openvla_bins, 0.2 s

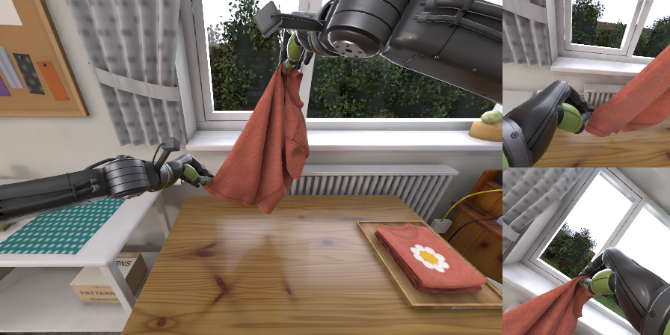R 75 -219 414, -12 22 97, -9 -97 21, 0, tips 15 41 125, 22 52 126, 4 49 126, -12 47 122, -28 49 109. L -119 31 551, 66 44 61, 25 64 -73, 0, tips 14 -41 121, 22 -48 125, 3 -47 126, -13 -47 122, -28 -49 110. Base. Head 0 29. Camera 542, 0 -88 -48

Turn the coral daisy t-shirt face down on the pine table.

121 126 119 130 127 127 1 128 128 128 128 128 128 128 128 128 128 128 128 128 128 128 134 134 123 127 131 122 0 128 128 128 128 128 128 128 128 128 128 128 128 128 128 128 128 128 128 128 128
